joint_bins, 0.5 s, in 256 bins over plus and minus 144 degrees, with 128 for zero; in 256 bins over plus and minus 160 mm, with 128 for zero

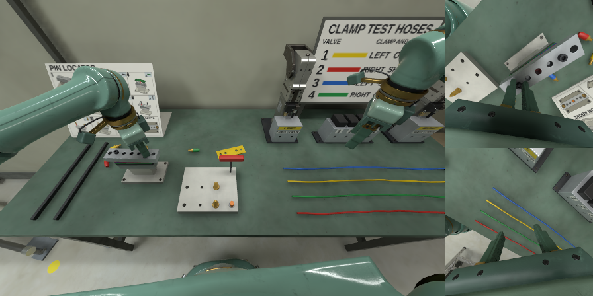R joints 111 79 -93 114 -126 122 -50, 401 -404 201, 0 -1 -100, 69 -72 0, 61. L joints 83 46 -72 110 126 -124 -131, 460 209 135, 0 0 -100, 83 56 0, 13. Torso joints 320. Base. Camera 149 -8 501, 63 -6 -77, -10 -100 0

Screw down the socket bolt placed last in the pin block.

128 128 128 128 128 128 128 141 128 128 128 128 128 128 127 63 128 128 128 128
